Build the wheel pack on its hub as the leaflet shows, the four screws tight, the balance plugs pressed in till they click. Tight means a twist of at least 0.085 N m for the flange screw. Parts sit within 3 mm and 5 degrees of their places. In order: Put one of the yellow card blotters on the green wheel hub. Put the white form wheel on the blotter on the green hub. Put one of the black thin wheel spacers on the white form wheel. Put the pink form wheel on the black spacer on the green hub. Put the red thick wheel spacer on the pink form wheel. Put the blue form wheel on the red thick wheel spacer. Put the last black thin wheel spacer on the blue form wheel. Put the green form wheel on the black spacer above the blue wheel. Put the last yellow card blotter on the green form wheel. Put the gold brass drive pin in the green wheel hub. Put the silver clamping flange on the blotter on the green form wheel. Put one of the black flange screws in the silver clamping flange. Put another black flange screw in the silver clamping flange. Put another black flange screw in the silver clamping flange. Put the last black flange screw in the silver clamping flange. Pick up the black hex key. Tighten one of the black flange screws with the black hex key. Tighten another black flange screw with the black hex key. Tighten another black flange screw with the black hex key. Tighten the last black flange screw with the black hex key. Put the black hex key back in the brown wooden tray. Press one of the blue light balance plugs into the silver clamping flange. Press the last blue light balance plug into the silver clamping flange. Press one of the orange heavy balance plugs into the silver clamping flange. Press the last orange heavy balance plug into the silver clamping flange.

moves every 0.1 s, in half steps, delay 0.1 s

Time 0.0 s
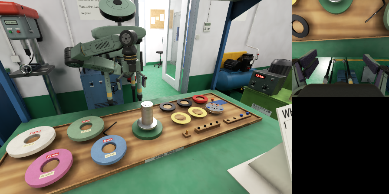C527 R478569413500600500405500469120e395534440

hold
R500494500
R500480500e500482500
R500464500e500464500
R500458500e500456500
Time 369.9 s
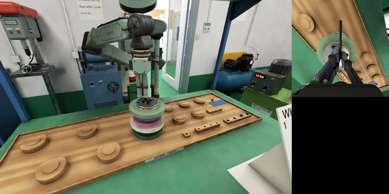C527 R494558371500600500520500598004e428516431

hold
R502496499
R503488500500492500500
R503488497500450500500e502512490
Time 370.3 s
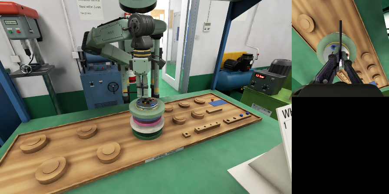C527 R494558371500600500520500598004e429515431

R500494494500406500500e497534479
R501500492500384500500
R502500493500378500500e502544469
R503502495500378500500
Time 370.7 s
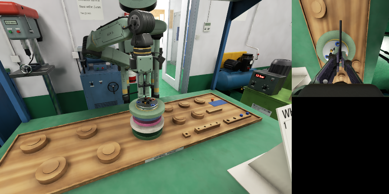C527 R494556370501600500463501593004e428521427

R506502495498380501500e505518485
R507502496498378501500e506504492
R507498499498378501500e507494496
R507500499500378500500e505500496
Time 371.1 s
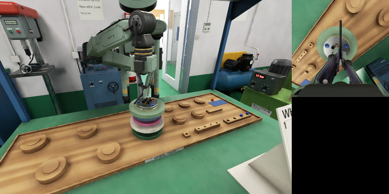C527 R495557369500600499404501530004e429526423

R506500500500380500500e504496499
R505500503500380500500e503500497
R504500505498378501500e500498500
R504500505498380501500e499504498
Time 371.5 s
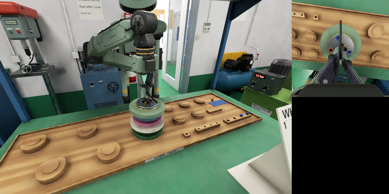C527 R497557369501600500417501443004e430526423

R504500507500380500500e498500501
R504500507500378500500e498502501
R501500507500380500500e498492507
R498500507500378500500e495502504
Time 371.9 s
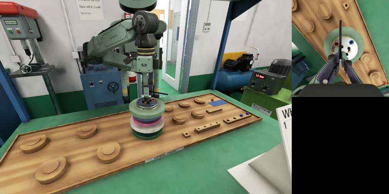C527 R497557371500600500492500400004e430526423

R497498508500380500500e494498505
R495500507500376500500e494504502
R494500505500378500500e495496507
R494502502500380500500e495498507
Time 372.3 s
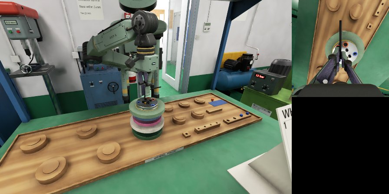C527 R497556372500600500573500432004e429526424

R494500502500378500500e494500505
R493500501500380500500e494504502
R492502499500386500500e495502504
R496506498500428500500
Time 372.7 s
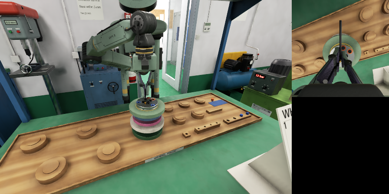C527 R496557372500600500599500514004e428526425

R499510498500474500500
R500508500
hold
R500506500500500500500
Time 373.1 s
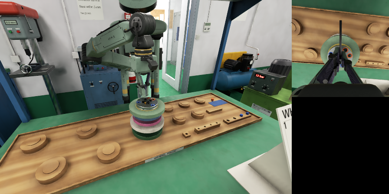C527 R495558372500600500589500545004e428527424

hold
R500506500500508500500
R503506500503550500500e501480510
R506506500503594500500
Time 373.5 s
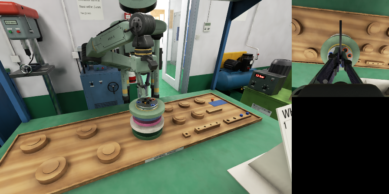C527 R495558372500600499590500543004e427527425

R506504498500616500500e507454520
R507504496498620501500
R506504495500620500500e508478506
R506504492500620500500e507492499
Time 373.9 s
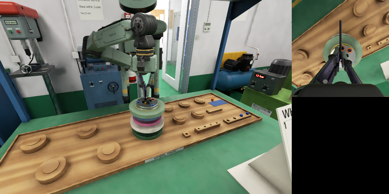C527 R497558373500600500596500471004e429519428

R503506492500622500500e506500495
R502506490500622500500e503504495
R499506490500620500500e502500496
R498506491500620500500e502506493
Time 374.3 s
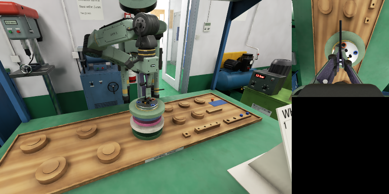C527 R498558372501600500539500408004e430518428

R495506491500622500500e502500499
R493506492501622502500e500506497
R492506494501618502500e501496502
R493506495501620502500e499502498
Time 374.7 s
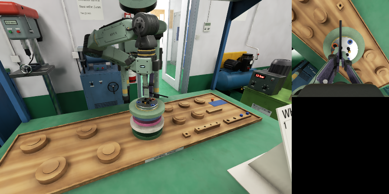C527 R498558370501600500456500410004e431518427

R492506497501622502500e497504500
R490506498501618502500e496504501
R492506499501600502500
R493506501501578502500e495502504
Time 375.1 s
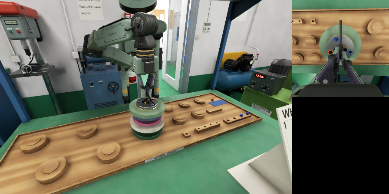C527 R496558369501600499403500475004e430518427

R494506502500568500500e494510500
R494506502500566500500
R494506502503566500500
R494506502503568500500e496504501
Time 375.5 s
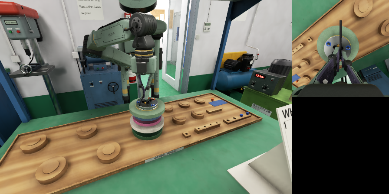C527 R495558369501600499404501527004e430518428

R495506504501568502500
R497506505501564502500e497496505
R497506505500564500500e494510500
R497506505500566500500
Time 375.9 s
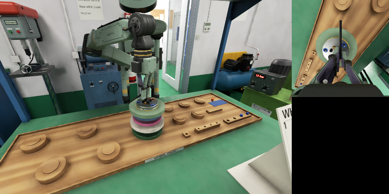C527 R495558369500600500427500568004e429517429

R498506504503566500500e498498504
R500506506503566500500e497508497
R500504506501566502500
R500504506500566500500
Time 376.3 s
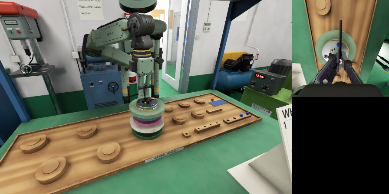C527 R494558370500600500467500594004e429519429

R501506504500566500500
R501506504500566500500
R501506504501566502500e501494504
R501506504501562502500e497508497
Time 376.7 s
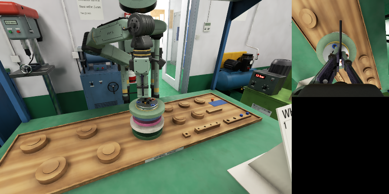C527 R494558371500600499513501599004e429515431

R501506502502538499500
R500506500502516499500
hold
hold
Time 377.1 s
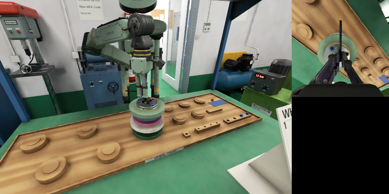C527 R494558372500600500541500591004e428516431

R502498499
R502492499500494500500
R500490497498456501500
R499496496498414501500
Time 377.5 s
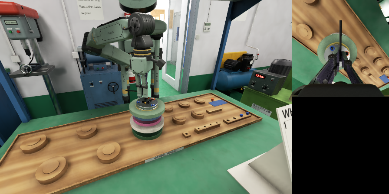C527 R494557371500600500540500592004e429516431

R500500494500392500500e499538474
R502502493501390502500
R502500493501390502500
R503500495500388500500e505518485
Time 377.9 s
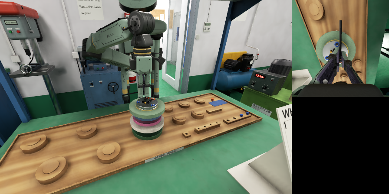C527 R494557370500600500471500596004e428523426

R505500496500390500500e505500496
R506498498498388501500e505502493
R507500496500388500500e505498496
R507502496500388500500e505498496
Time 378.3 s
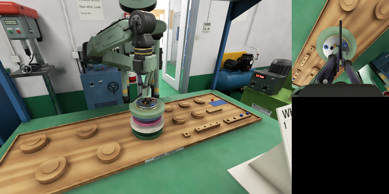C527 R495557370500600500410500543004e429526423

R506500500500390500500e504496499
R505500503500388500500e503506495
R505502503500390500500e503496500
R505502503500388500500e502500499
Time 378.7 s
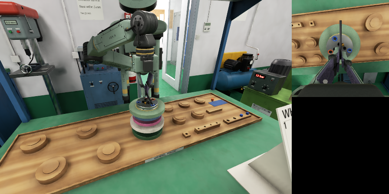C527 R496557369500600500404500473004e430526423

R504500505500388500500e500494503
R502502506500396500500e499504498
R500506503500434500500
R500512500500476500500
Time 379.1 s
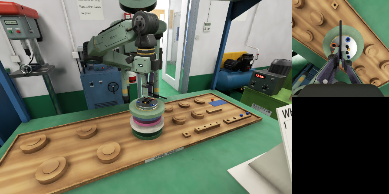C527 R497557370500600500462500408004e430526423

hold
R500508500
hold
hold
R500508497500530500500e498490507
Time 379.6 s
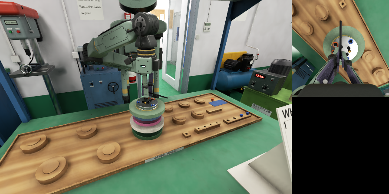C527 R497558370500600500472500404004e430527422

R499510496500558500500e499482511
R499510496500570500500e498482513
R496510495502572499500e498482513
R496510495502570499500e496480514
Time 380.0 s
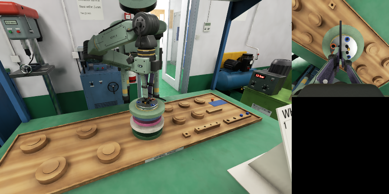C527 R497558370500600500443499418004e430524424

R495510497500570500500e498482513
R495510497498572501500e499480514
R495510497500572500500e500478516
R494510500500572500500e498494507
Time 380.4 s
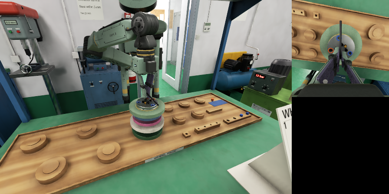C527 R497558369500600499410500455004e430519426

R494510500500572500500e494508500
R494510500500572500500e497500503
R494510500502572499500e496502501
R496510501502572499500e494510500
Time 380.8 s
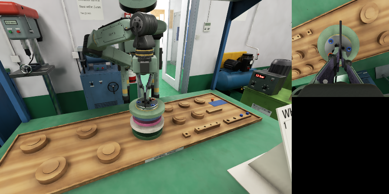C527 R496558369500600499400500505004e430518428

R496508501500570500500
R495508504501572502500e497502503
R495508504501570502500e495510497
R497508505502570499500e495500504
